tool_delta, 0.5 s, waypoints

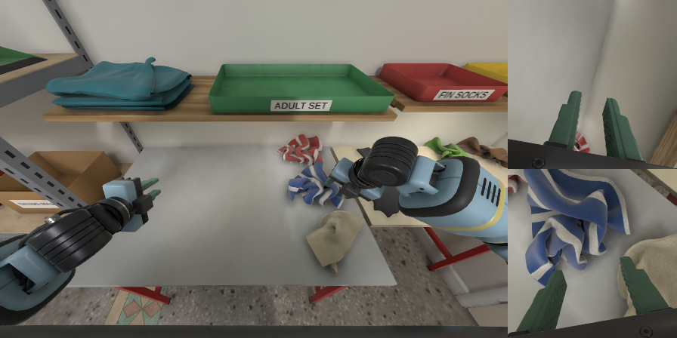R 255 406 312, 3 91 40, 80 22 -55, 57. L -275 369 290, 4 48 88, 0 -88 48, 24. Base. Head 0 46. Camera 1305, 0 72 70, 100 0 0

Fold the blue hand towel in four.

R512521531487469556489 E500500
